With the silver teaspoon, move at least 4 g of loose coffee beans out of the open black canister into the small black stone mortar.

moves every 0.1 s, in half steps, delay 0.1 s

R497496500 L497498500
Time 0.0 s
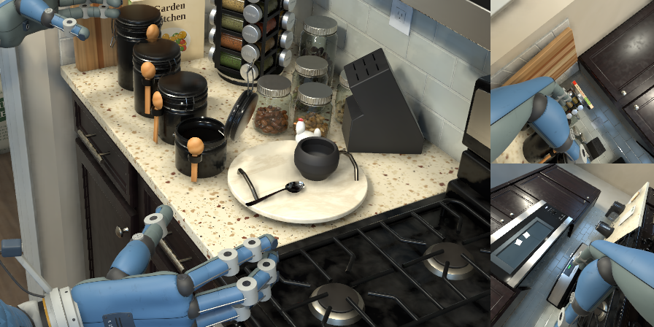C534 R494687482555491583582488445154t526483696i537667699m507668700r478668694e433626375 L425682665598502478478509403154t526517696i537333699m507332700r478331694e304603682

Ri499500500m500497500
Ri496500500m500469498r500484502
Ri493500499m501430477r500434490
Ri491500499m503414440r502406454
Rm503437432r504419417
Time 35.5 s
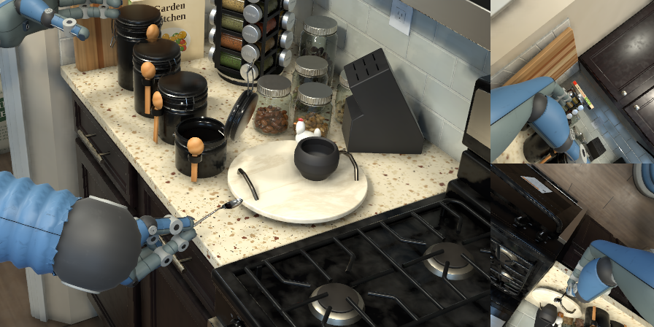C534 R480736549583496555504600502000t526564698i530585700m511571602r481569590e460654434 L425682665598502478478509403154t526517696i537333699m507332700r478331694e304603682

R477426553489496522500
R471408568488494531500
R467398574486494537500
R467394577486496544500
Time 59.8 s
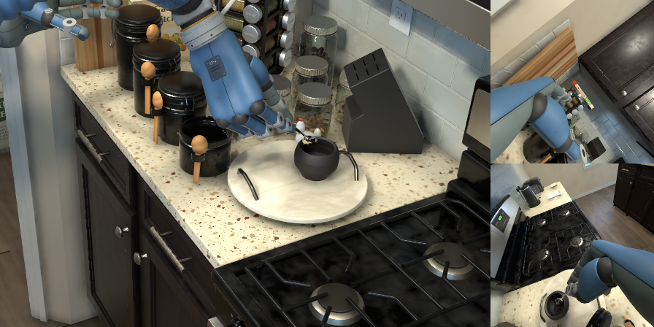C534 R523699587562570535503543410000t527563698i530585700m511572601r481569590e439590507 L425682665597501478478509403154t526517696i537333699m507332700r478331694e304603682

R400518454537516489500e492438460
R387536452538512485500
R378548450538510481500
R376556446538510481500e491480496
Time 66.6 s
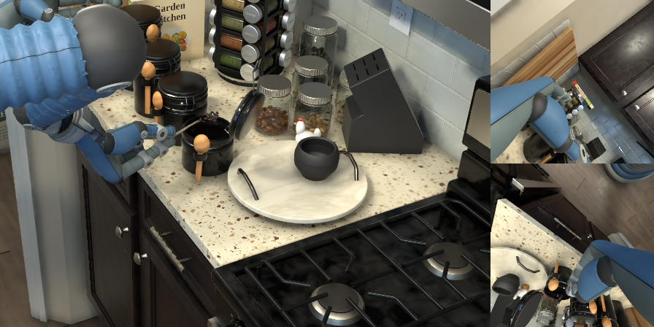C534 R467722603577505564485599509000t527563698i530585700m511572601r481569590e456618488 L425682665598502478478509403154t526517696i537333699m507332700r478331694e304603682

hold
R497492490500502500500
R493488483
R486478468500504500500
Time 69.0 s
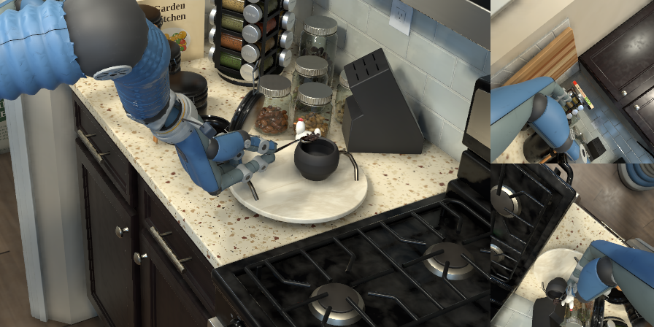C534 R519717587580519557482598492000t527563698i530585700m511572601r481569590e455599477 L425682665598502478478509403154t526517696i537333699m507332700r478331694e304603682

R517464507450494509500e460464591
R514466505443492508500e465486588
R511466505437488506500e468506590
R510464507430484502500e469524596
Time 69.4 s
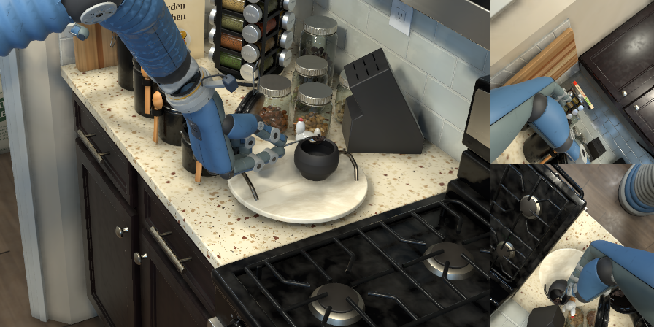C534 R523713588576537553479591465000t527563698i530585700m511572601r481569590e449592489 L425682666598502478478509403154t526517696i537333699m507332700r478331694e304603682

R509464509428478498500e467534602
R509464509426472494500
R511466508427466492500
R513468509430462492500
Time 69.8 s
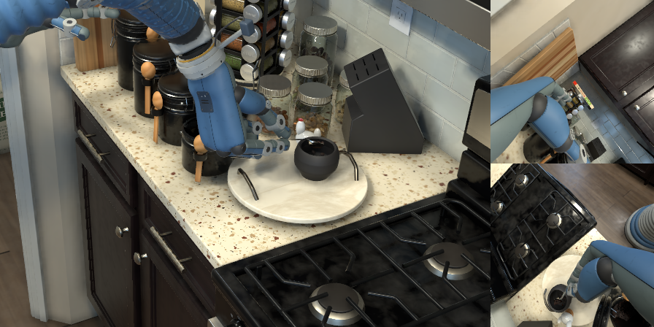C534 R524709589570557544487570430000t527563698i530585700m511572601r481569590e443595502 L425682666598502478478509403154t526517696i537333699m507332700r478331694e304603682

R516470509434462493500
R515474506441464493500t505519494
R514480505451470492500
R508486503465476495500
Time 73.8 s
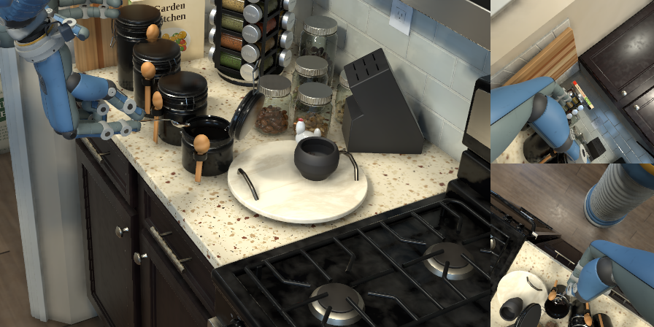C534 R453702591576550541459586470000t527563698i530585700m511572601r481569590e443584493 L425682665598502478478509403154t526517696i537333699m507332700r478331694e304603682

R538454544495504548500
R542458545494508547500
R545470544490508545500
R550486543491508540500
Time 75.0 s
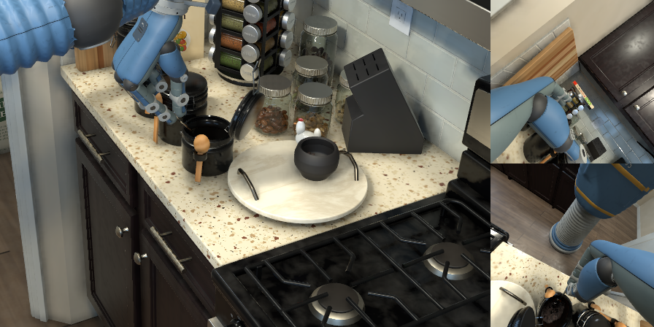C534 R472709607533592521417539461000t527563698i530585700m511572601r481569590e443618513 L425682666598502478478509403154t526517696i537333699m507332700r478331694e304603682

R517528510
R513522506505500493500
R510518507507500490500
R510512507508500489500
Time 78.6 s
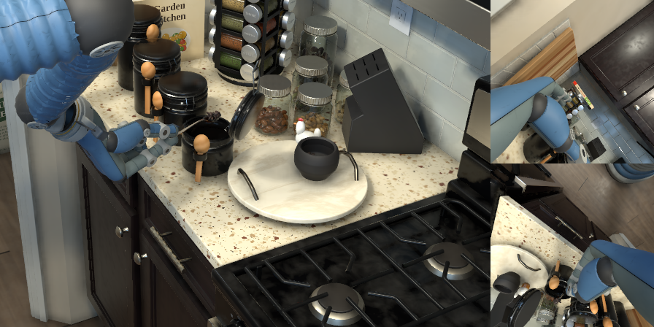C534 R468722605576505564487599508000t527563698i530585700m511572601r481569590e451610496 L425682666598502478478509403154t526517696i537333699m507332700r478331694e304603682

hold
R495494489500502500500
R492490480
R483484461500504500500e499488494
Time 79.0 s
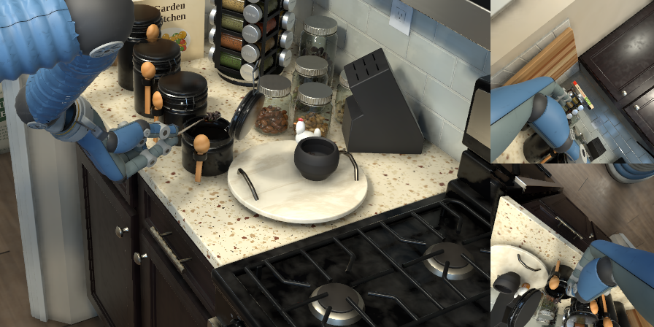C534 R468722604577505564487599508000t527563698i530585700m511572601r481569590e451609496 L425682666598502478478509403154t526517696i537333699m507332700r478331694e304603682

R477480447498504499500
R471476430500506497500
R472472421498508496500
R485468418498512496500
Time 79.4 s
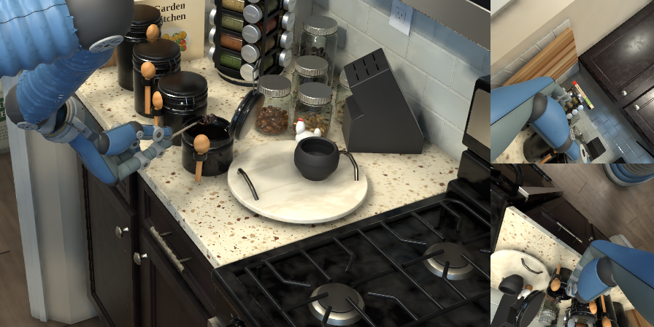C534 R464719596578506563487599507000t527563698i530585700m511572601r481569590e452605492 L425682665597502478478509403154t526517696i537333699m507332700r478331694e304603682

R502464421498516496500
R528462426500522497500
R551462435500526497500e502474472
R576466448501526498500e504476471
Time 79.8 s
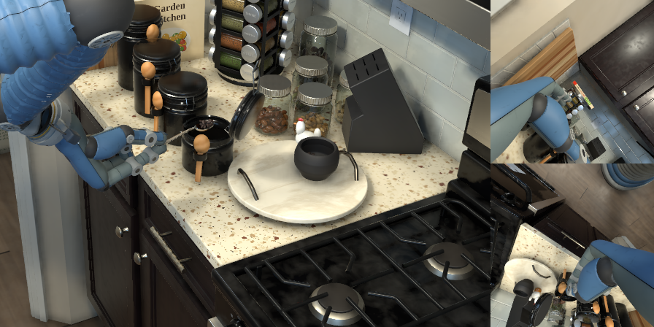C534 R465714583583505556489599507000t527563698i530585700m511572601r481569590e453601486 L425682665598502478478509403154t526517696i537333699m507332700r478331694e304603682

R594474464500520500500
R611488486
R621502502499502502500
R630514517499494502500
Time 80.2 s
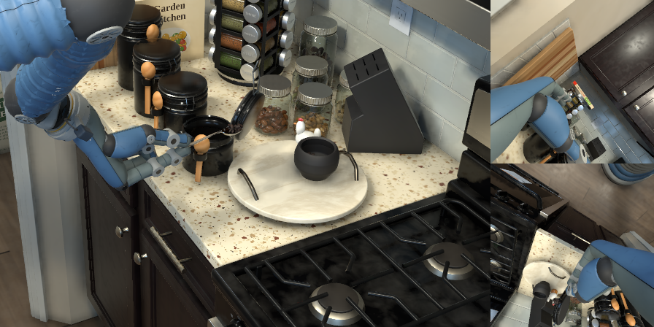C534 R481711578588506548490599508000t527563698i530585700m511572601r481569590e454598480 L425682665598502478478509403154t526517696i537333699m507332700r478331694e304603682

R634520526498490503500
R637522528497486505500e509520484
R633522531494484505500e504514498
R621516527488486506500e491492523
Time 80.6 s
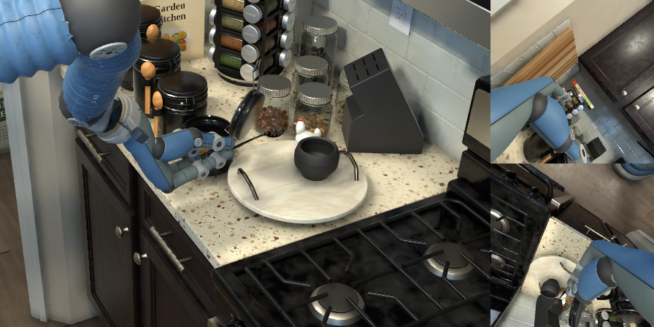C534 R502715583586507551488599506000t527563698i530585700m511572601r481569590e456601476 L425682665598502478478509403154t526517696i537333699m507332700r478331694e304603682

R603506521479486509500
R570492515471490509500
R544480511464492509500
R524474507463494508500e431430611
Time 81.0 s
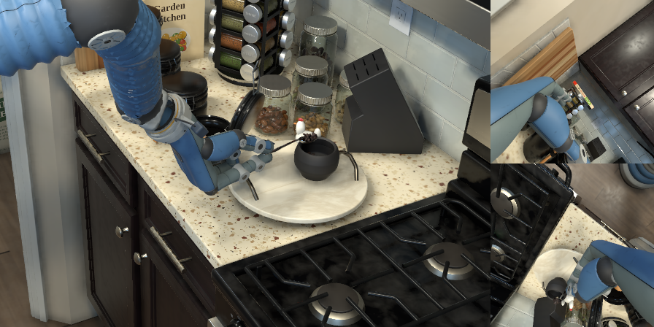C534 R518717587581517556484599494000t527563698i530585700m511572601r481569590e451594484 L425682665598502478478509403154t526517696i537333699m507332700r478331694e304603682

R518470506461496507500e443454594
R515470503458496507500e458478573
R510472503457494506500e474500558
R508472503452492505500
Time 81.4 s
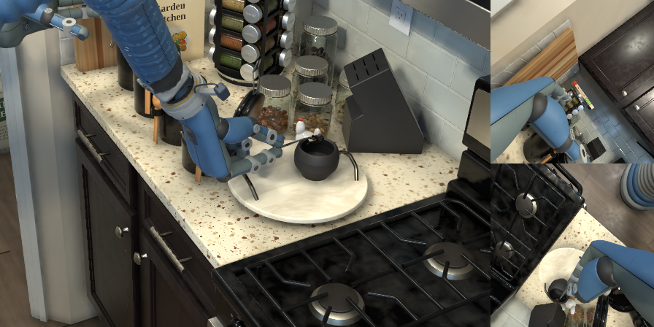C534 R521714588579531553482594472000t527563698i530585700m511572601r481569590e443586496 L424682666598501478478509403154t526517696i537333699m507332700r478331694e304603682

R507470505443486504500
R508466506434480503500
R510466507428474498500
R511466508427470495500
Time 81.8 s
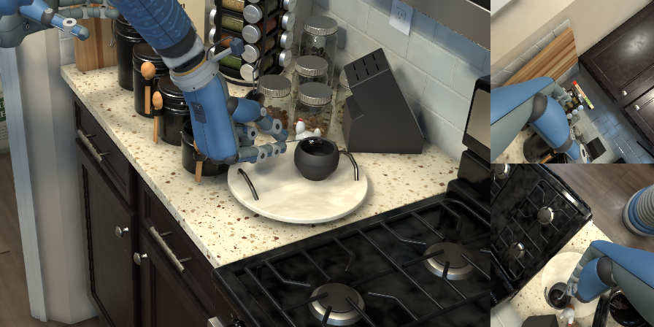C534 R523710589573549547483580442000t527563698i530585700m511572601r481569590e441589502 L425682665598502478478509403154t526517696i537333699m507332700r478331694e304603682

R513468509427464492500
R516468509430462492500
R517472507435462491500
R517476504444464492500
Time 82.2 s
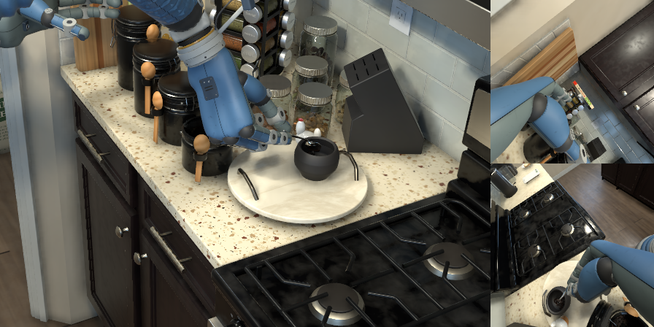C534 R525706590565565538500550414000t527563698i530585700m511572601r481569590e436594514 L425682666598502478478509403154t526517696i537333699m507332700r478331694e304603682

R512482504457472494500
R507486500471478496500
R503490500483488496500
hold
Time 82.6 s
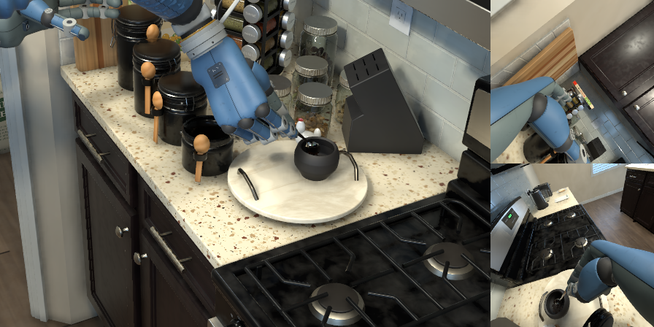C534 R527704591561573532516529405000t527563698i530585700m511572601r481569590e434597518 L425682666598502478478509403154t526517696i537333699m507332700r478331694e304603682

hold
hold
R495492494504504501500
R490484490510508503500
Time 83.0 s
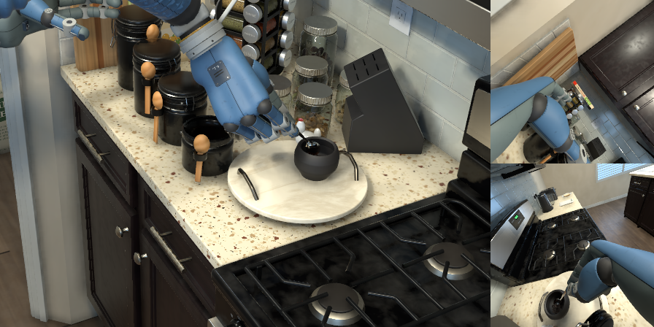C534 R527704591562572531517526405000t527563698i530585700m511572601r481569590e433597519 L425682665598502478478509403154t526517696i537333699m507332700r478331694e304603682

R482472484518516506500
R473464479524522507500
R458468470531526508500
R441478466535524505500
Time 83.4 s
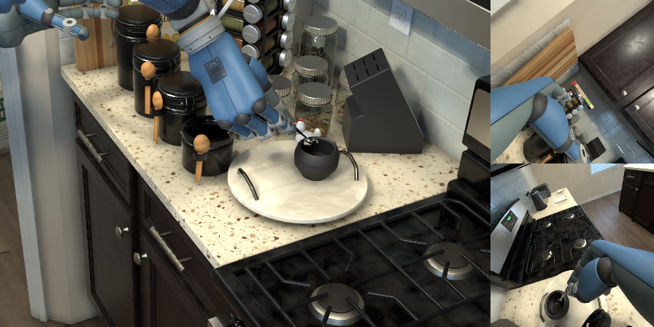C534 R525700589563571533508536407000t527563698i530585700m511572601r481569590e434591514 L425682665597502478478509403154t526517696i537333699m507332700r478331694e304603682

R422500457537518499500e499438453
R407518451537512492500
R395536445536506487500
R390544441535504485500
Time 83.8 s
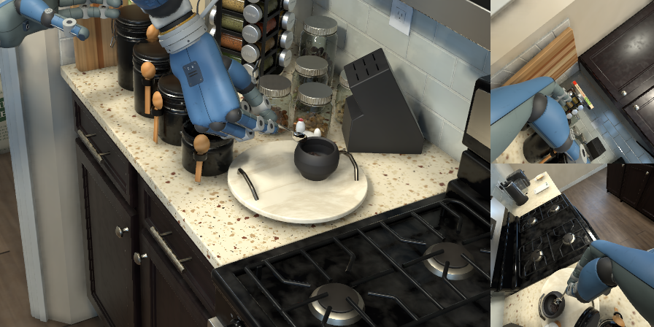C534 R513700583568561541501555416000t527563698i530585700m511572601r481569590e432577506 L425682665597501478478509403154t526517696i537333699m507332700r478331694e304603682

R390550441535502485500e480464493
R392554441535502488500e504492483
R394558442537500489500e523514482
R393560444539500491500e533532484
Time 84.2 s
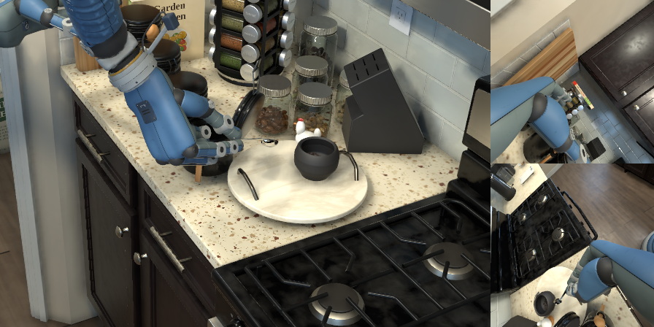C534 R497707575574544551507571430000t527563698i530585700m511572601r481569590e429572504 L424682666598501478478509403154t526517696i537333699m507332700r478331694e304603682

R387558449541500490500e540548492
R380542472540504496500e533548502
R377520496535510505500e517536510
R379492529527518517500
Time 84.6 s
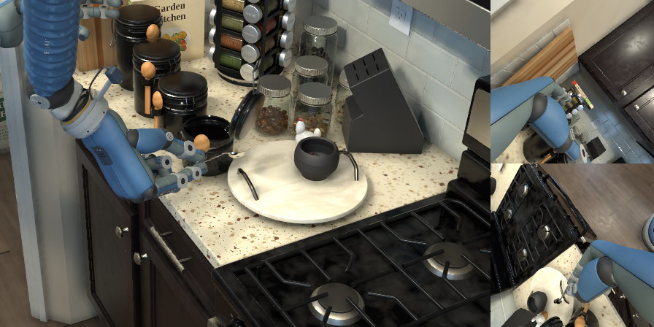C534 R479715568576527559511584447000t527563698i530585700m511572601r481569590e435578503 L425682665597502478478509403154t526517696i537333699m507332700r478331694e304603682

R380470552520526527500
R383454569517530532500
R391448574517530534500
R416446570515524538500
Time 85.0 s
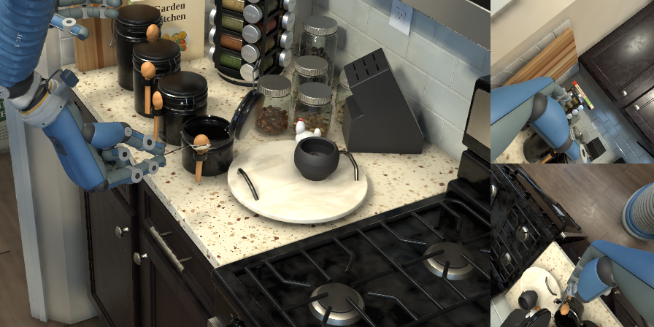C534 R460712576580531552493590457000t527563698i530585700m511572601r481569590e430575506 L424682666598501478478509403154t526517696i537333699m507332700r478331694e304603682

R446446562511518540500
R485444553505508545500
R515442548501500550500
R538442547499496550500
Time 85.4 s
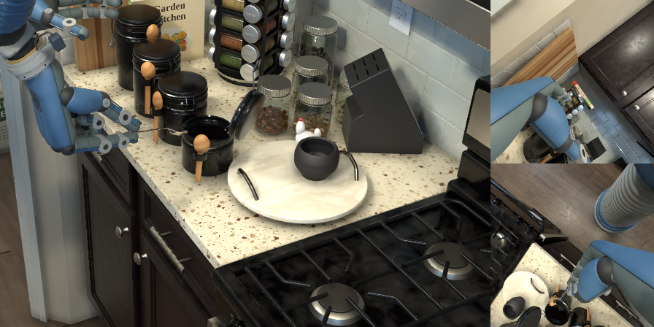C534 R451705585577546544469587463000t527563698i530585700m511572601r481569590e434573497 L425682666598502478478509403154t526517696i537333699m507332700r478331694e304603682

R550446548496494551500
R555450551494496550500
R557456555491498547500
R555470557490500542500
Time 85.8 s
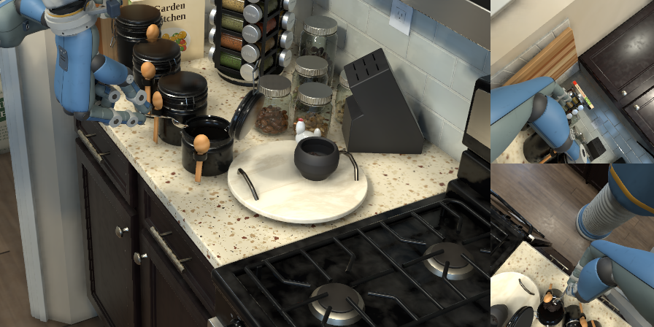C534 R457698593559568543446573458000t527563698i530585700m511572601r481569590e444581488 L425682665598502478478509403154t526517696i537333699m507332700r478331694e304603682

R554490558489500536500
R549516555486500530500
R546538552487500522500
R540552548486502520500
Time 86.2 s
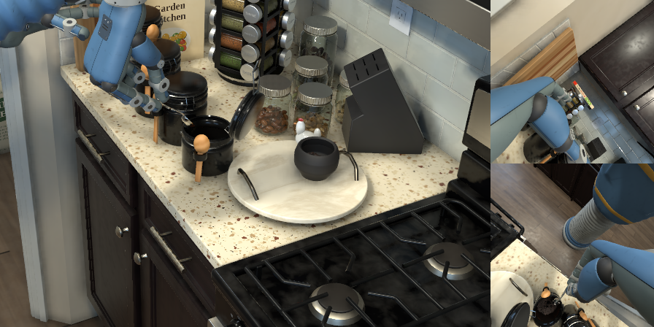C534 R464698601541584536431555452000t527563698i530585700m511572601r481569590e446596498 L425682666598502478478509403154t526517696i537333699m507332700r478331694e304603682

R535556544487502515500
R528552537488502514500
R524546532490500510500
R520540527493500507500
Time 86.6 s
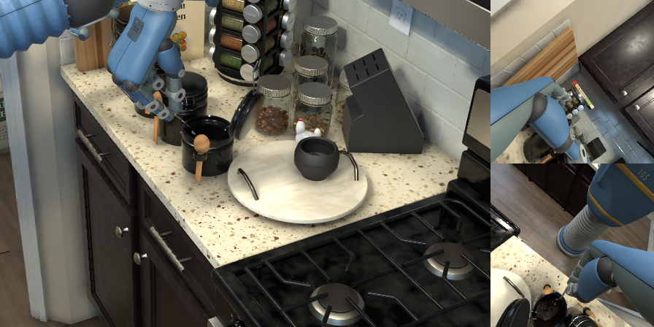C534 R470708608531591527425541448000t527563698i530585700m511572601r481569590e441611514 L425682666598502478478509403154t526517696i537333699m507332700r478331694e304603682

R517532522
R512526514
R509520509505500493500
R509516504510500490500
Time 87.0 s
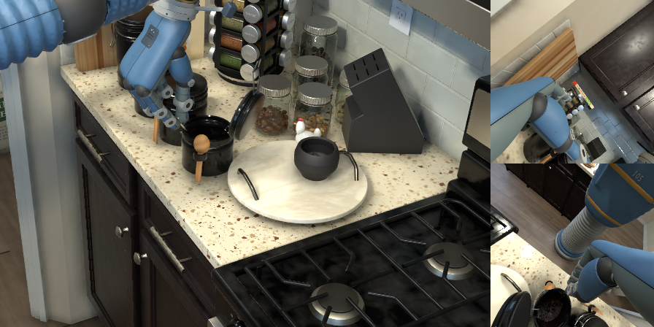C534 R472714611528593524424536447000t527563698i530585700m511572601r481569590e438618521 L425682666598502478478509403154t526517696i537333699m507332700r478331694e304603682

R510512503511500488500
R516508502510500490500
R519502504507498493500
R521500505505498496500
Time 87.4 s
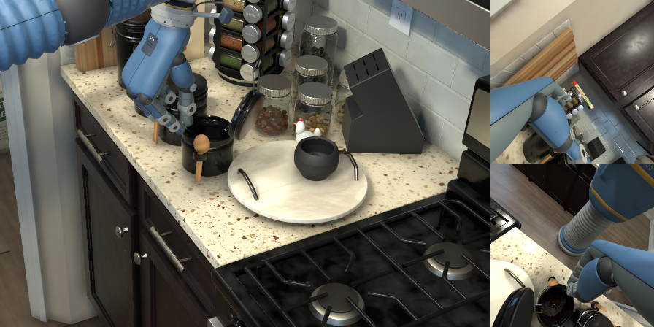C534 R475716612533590528426543449000t527563698i530585700m511572601r481569590e440617518 L425682665598502478478509403154t526517696i537333699m507332700r478331694e304603682

R523498506505500496500
R518498503506500495500
R513498499507500493500
R506498495510500490500
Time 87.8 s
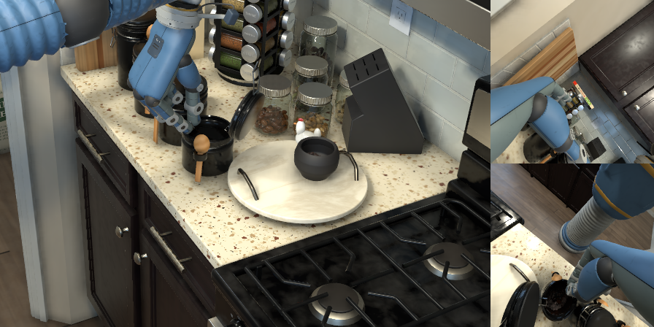C534 R479717614535589530427546450000t527563698i530585700m511572601r481569590e440617518 L425682666598502478478509403154t526517696i537333699m507332700r478331694e304603682

R500496490511500488500
R495496487512500486500
R487496484515500486500
R484498481517500483500
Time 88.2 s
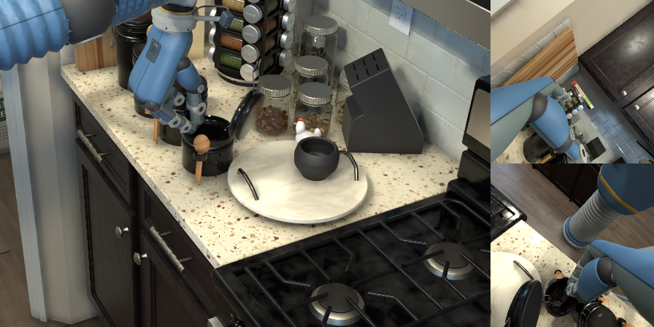C534 R479717614541584535431554452000t527563698i530585700m511572601r481569590e444612511 L425682665598502478478509403154t526517696i537333699m507332700r478331694e304603682

R479498478519500479500
R476502475523498477500
R472504473525498476500
R471510472527498472500
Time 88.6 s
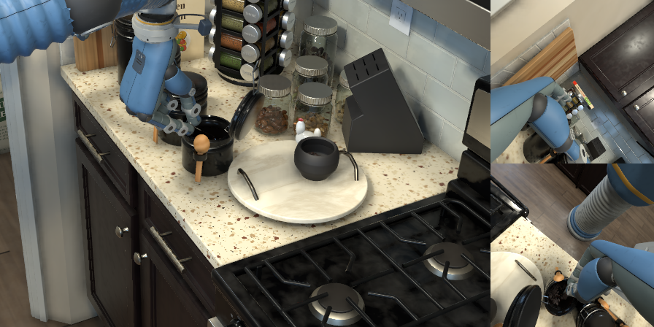C534 R477717611552573544439568460000t527563698i530585700m511572601r481569590e447602501 L425682665597501478478509403154t526517696i537333699m507332700r478331694e304603682

R468516472529498469500
R470520474529500469500
R470522476528498471500
R473520479526498474500
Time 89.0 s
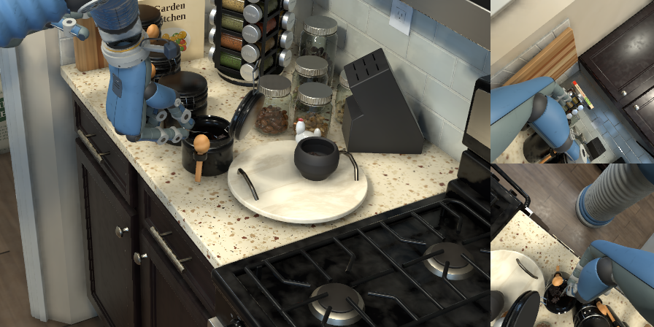C534 R474719608564554555453584473000t527563698i530585700m511572601r481569590e444591498 L425682665598501478478509403154t526517696i537333699m507332700r478331694e304603682

R477520481525498476500
R481520482522500476500
R483522483523500475500
R484520484525502471500e528572502
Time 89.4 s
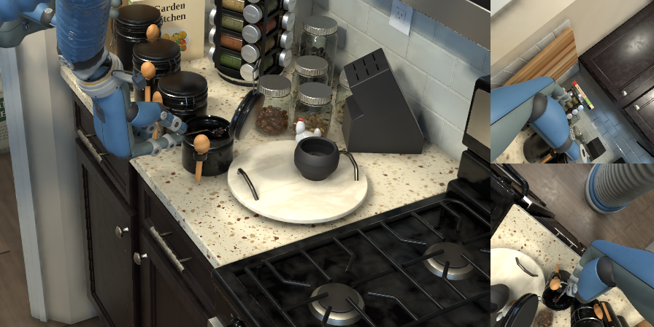C534 R471721606571536561466593485000t527563698i530585700m511572601r481569590e444592499 L425682666598502478478509403154t526517696i537333699m507332700r478331694e304603682

R484516488528502468500e530584502
R484506491529502469500e525584506
R485498494524502473500e520572507
R487492494518502481500
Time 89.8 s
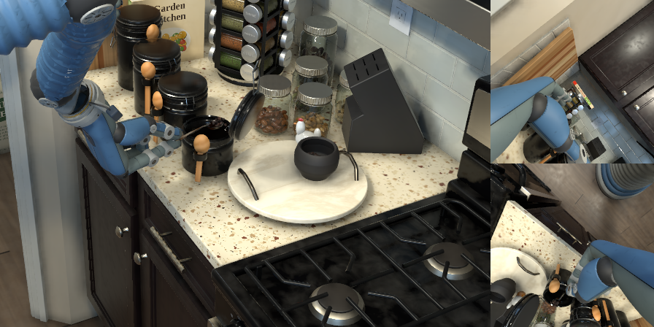C534 R469723605575515564482598499000t527563698i530585700m511572601r481569590e448603499 L425682665598502478478509403154t526517696i537333699m507332700r478331694e304603682

R492492494512502486500
R496494495
hold
hold
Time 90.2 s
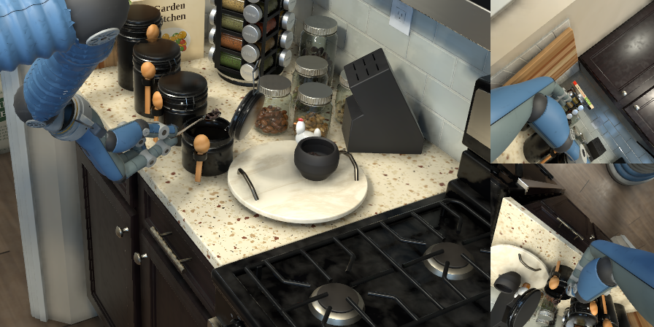C534 R468722604577505564489599506000t527563698i530585700m511572601r481569590e449608499 L425682666598502478478509403154t526517696i537333699m507332700r478331694e304603682

hold
hold
hold
hold
